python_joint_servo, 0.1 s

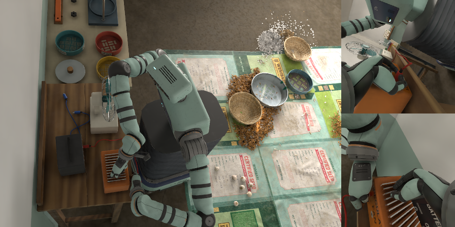R joints 144 13 -96 86 110 -64 99, 433 219 131, -8 4 -100, 88 48 -5, 10, tips 13 29 104, 17 50 105, 2 54 106. L joints 13 74 8 124 149 -89 -53, 381 247 35, 17 -30 -94, 31 92 -24, 1, tips 19 -30 89, 15 -49 92, 6 -38 52. Torso joints 130. Base. Camera 609 563 1469, -32 -36 -87, -92 34 20
right.servo_j([2.516, 0.234, -1.671, 1.505, 1.923, -1.112, 1.725])
right.gripper.move(0.010)
right.move_thumb(0.013, 0.029, 0.104)
right.move_index(0.017, 0.050, 0.105)
right.move_middle(0.002, 0.054, 0.106)
left.servo_j([0.231, 1.286, 0.140, 2.157, 2.609, -1.548, -0.924])
left.gripper.move(0.001)
left.move_thumb(0.019, -0.030, 0.089)
left.move_index(0.015, -0.049, 0.092)
left.move_middle(0.006, -0.038, 0.052)
torso.move(0.130)
base.move(0.000, 0.000, 0.000)

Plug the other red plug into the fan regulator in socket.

right.servo_j([2.498, 0.217, -1.680, 1.509, 1.919, -1.100, 1.734])
right.gripper.move(0.013)
right.move_thumb(0.012, 0.029, 0.105)
right.move_middle(0.002, 0.060, 0.111)
left.servo_j([0.269, 1.286, 0.109, 2.129, 2.611, -1.552, -0.924])
left.gripper.move(0.000)
left.move_thumb(0.018, -0.049, 0.077)
left.move_index(0.020, -0.028, 0.076)
left.move_middle(0.005, -0.038, 0.052)
torso.move(0.129)
